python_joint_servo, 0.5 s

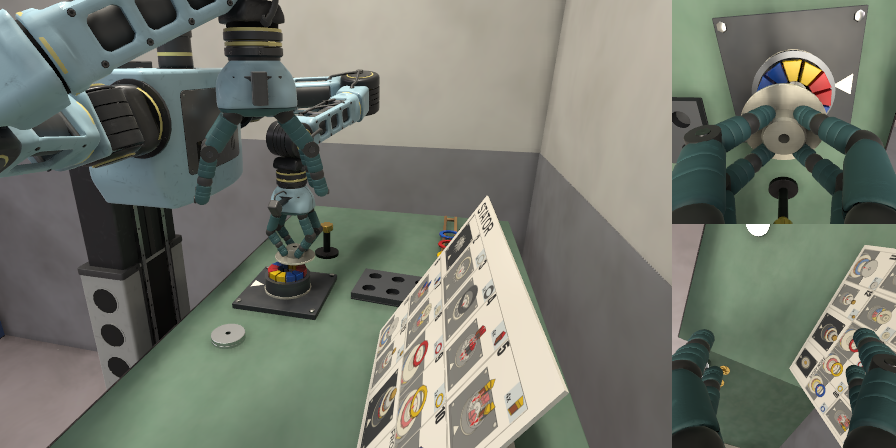R joints 109 77 -75 123 113 -115 23, 341 -305 320, 0 0 -100, 88 47 0, 112, tips 19 -66 131, 19 66 131, -19 66 131, -19 -66 131. L joints 95 20 -104 130 86 -79 106, 265 15 97, 1 1 -100, -100 8 -1, 14, tips 19 15 130, 19 -15 130, -19 -15 130, -19 15 130. Torso joints 729. Base. Camera 538 -751 451, -22 91 -35, 97 24 0
right.servo_j([1.900, 1.352, -1.306, 2.146, 1.976, -2.011, 0.405])
right.gripper.move(0.112)
right.move_thumb(0.019, -0.066, 0.131)
right.move_index(0.019, 0.066, 0.131)
right.move_middle(-0.019, 0.066, 0.131)
right.move_ring(-0.019, -0.066, 0.131)
left.servo_j([1.654, 0.342, -1.807, 2.269, 1.493, -1.375, 1.842])
left.gripper.move(0.014)
left.move_thumb(0.019, 0.015, 0.130)
left.move_index(0.019, -0.015, 0.130)
left.move_middle(-0.019, -0.015, 0.130)
left.move_ring(-0.019, 0.015, 0.130)
torso.move(0.729)
base.move(0.000, 0.000, 0.000)

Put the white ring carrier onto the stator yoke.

right.servo_j([1.900, 1.352, -1.306, 2.146, 1.977, -2.010, 0.405])
left.servo_j([1.630, 0.263, -1.807, 2.235, 1.477, -1.364, 1.813])
left.gripper.move(0.000)
left.move_thumb(0.018, 0.007, 0.127)
left.move_index(0.019, 0.001, 0.123)
left.move_middle(-0.019, 0.000, 0.123)
left.move_ring(-0.019, -0.002, 0.123)
